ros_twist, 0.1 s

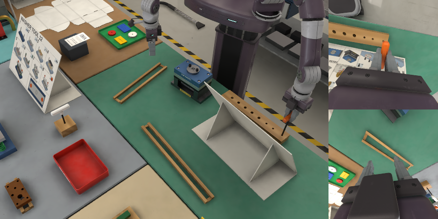R 396 -203 1032, 0 0 -100, 76 65 0, 60. L 400 482 999, 0 0 -100, 27 96 0, 15. Base. Camera 1384 559 1974, -55 -39 -74, -57 82 0

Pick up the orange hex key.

right_twist: {linear: {x: 0.000, y: 0.000, z: 0.000}, angular: {x: 0.00, y: 0.00, z: 0.00}}
right_gripper: {position: 0.060}
left_twist: {linear: {x: -0.003, y: -0.126, z: 0.125}, angular: {x: 0.02, y: 0.01, z: 0.59}}
left_gripper: {position: 0.000}
cmd_vel: {linear: {x: 0.000, y: 0.000}, angular: {z: 0.00}}
